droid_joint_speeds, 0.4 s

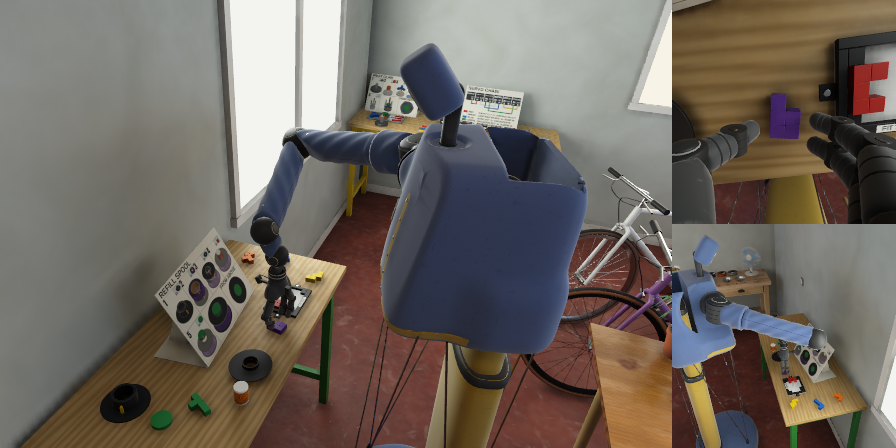R joints 76 44 -111 124 -71 -25 -76, 504 -199 55, 0 -1 -100, -43 -90 1, 55, tips 0 -39 176, 15 38 178, -15 39 178. Torso joints 887. Base. Camera 271 1143 1230, 3 -86 -50, -100 -6 5

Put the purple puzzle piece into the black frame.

[-0.09, -0.02, -0.02, -0.09, 0.08, -0.08, -0.11, 0.65, 0.000, -0.007, 0.001, 0.000, 0.003, 0.004, 0.000, 0.002, 0.004, 0.000, 0.000, 0.000, 0.000]
